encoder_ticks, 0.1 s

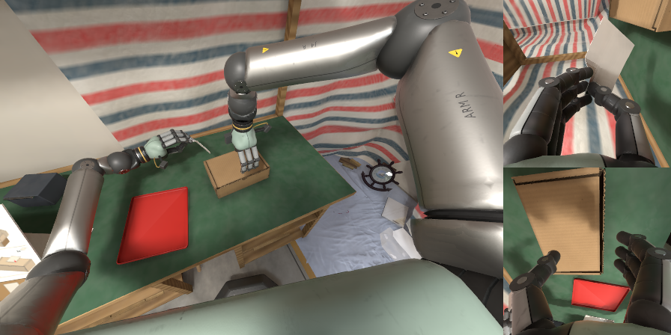R joints 116 16 -114 97 -69 18 -27, 550 -53 904, 8 3 -100, -95 -29 -8, 81, tips 0 -50 145, 23 49 147, 0 49 147, -23 49 147. L joints 32 30 -8 75 -65 19 16, 683 155 911, 44 -90 -4, 14 12 -98, 0, tips 0 9 143, 23 -1 145, 0 -4 147, -23 2 144. Torso joints 630. Base. Head -10 50. Camera 131 -12 1352, 63 -11 -77, -17 -99 0
3363,2235,755,3147,1267,2255,1737,81,0,-50,145,23,49,147,0,49,147,-23,49,147,2410,2386,1960,2903,1310,2262,2231,0,0,9,143,23,-1,145,0,-4,147,-23,2,144,630,0,0,2048,1935,2617

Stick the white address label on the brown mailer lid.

3358,2215,749,3112,1263,2269,1721,102,0,-62,145,23,61,147,0,60,147,-23,60,147,2458,2385,1936,2841,1308,2273,2217,1,0,1,140,23,0,144,0,6,142,-23,3,143,630,0,0,2048,1935,2617
